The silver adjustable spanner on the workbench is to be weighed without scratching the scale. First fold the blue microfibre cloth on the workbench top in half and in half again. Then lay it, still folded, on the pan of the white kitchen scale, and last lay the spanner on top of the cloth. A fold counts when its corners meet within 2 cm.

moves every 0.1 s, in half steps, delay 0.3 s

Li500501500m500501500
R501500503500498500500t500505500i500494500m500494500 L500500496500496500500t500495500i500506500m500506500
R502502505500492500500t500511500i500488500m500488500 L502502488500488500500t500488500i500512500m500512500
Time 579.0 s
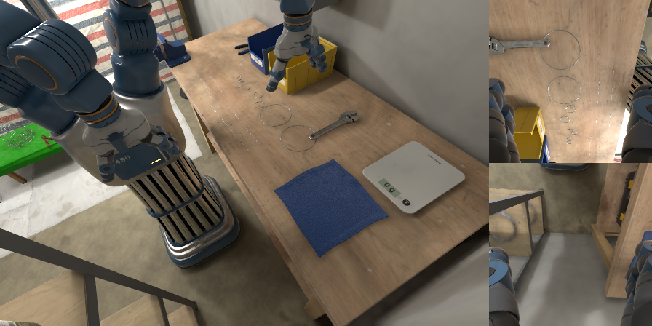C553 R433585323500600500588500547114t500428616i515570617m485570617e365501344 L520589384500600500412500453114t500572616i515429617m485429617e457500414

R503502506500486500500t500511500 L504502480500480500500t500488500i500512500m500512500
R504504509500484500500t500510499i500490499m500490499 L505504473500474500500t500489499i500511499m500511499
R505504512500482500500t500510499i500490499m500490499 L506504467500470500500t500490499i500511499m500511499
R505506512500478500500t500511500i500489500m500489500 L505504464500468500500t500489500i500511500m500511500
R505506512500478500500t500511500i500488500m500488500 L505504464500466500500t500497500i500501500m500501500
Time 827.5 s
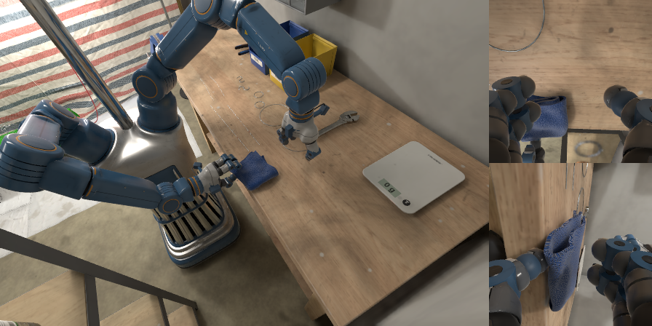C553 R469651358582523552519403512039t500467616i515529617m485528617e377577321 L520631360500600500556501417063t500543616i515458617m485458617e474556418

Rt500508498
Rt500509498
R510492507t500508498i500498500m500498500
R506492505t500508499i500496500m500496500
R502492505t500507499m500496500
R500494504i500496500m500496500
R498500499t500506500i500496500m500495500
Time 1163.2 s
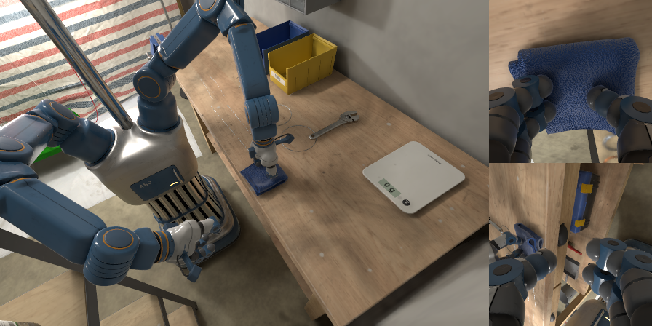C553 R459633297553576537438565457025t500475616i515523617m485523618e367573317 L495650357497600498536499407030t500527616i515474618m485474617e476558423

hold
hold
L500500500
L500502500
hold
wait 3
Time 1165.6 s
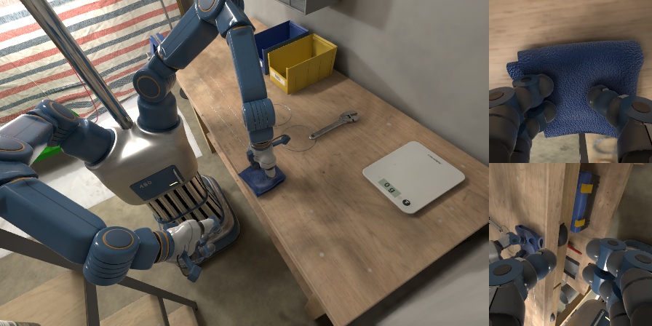C553 R459633297553576537438565457025t500475616i515523617m485523618e367573317 L493651356498600498548499412030t500527616i516475617m485475617e476557421

L483502493500478500500t500500499i499498501
L485502494500480500500
L488502493500482500500m499499501
L489502494499484502500
L488500496499486502500
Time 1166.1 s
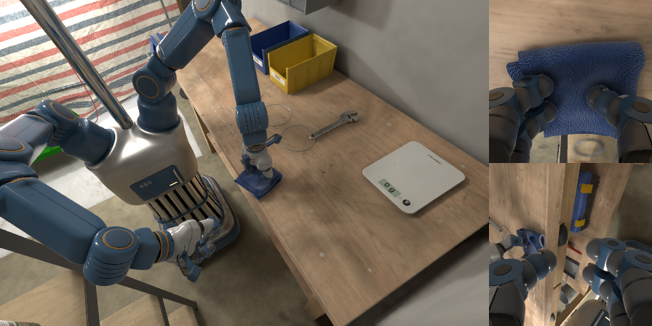C553 R459633297553576537438565457025t500475616i515523617m485523618e367573317 L489651355499600498564499423029t500527616i515475617m485475617e474555419

L490502497500490500500
hold
Lt500501501i499498501
hold
hold
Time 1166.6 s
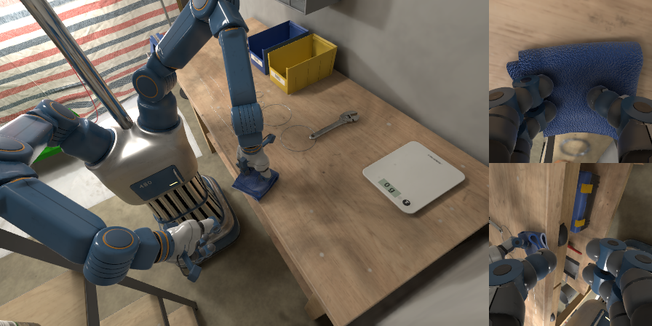C553 R459633297553576537438565457025t500475616i515523617m485523618e367573317 L487651353498600498572499431029t500527615i515475617m485475618e473554418

L500488500
L500476500
L500470500
L500468500i501500500
L500468500t500499500m501500500
L500470500m501500499
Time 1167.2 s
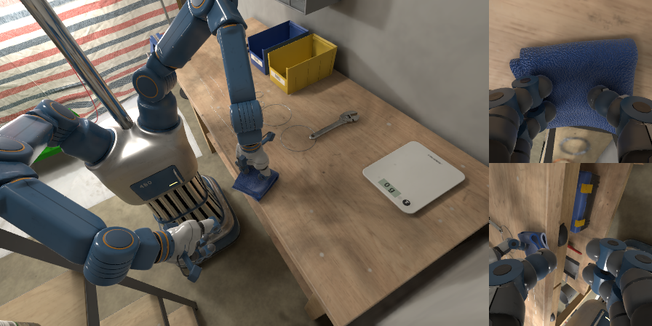C553 R459633297553576537438565457025t500475616i515523617m485523618e367573317 L487647353498600498572499431031t500528616i515473618m484474618e472552419

L500482500
L499494502
hold
hold
L496496498502506496500t500503500i500499500m500498501
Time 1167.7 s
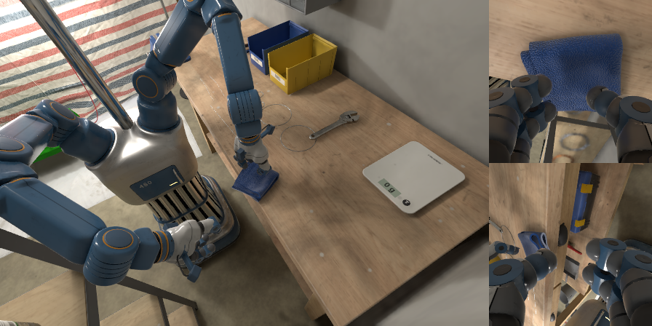C553 R459633297553576537438565457025t500475616i515523617m485523618e367573317 L487641354498600498572499431030t500527616i516474618m485474617e470550420

L493492496505514496500t500508500i500493500m500492501
L489488494506522492500t500514499i500487499m500487500
L488486493507530490500t500517500i500483500m500483500
L486484493510532489500t500519500i500480500m500480500
L486484493510532489500t500520500i500480500m500479500
L486484493510534489500t500519499i500480499m500480499
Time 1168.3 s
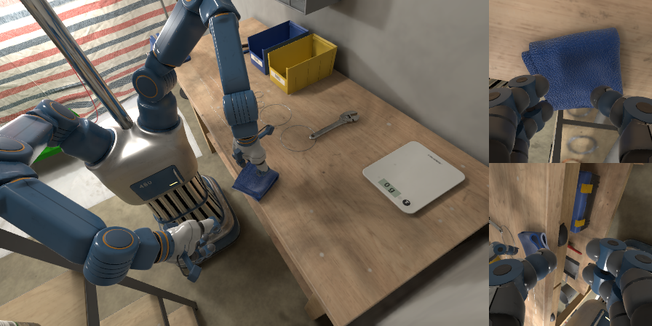C553 R460633297553576537438565457025t500475616i515523617m485523618e367573317 L485639353503600501563499422045t500535616i516467618m485467618e468549419

L486484493510534489500t500514499m500486499
L486484493512534490500
L486486493512534490500t500504500
L486488493511534492500
L488488493511532492500
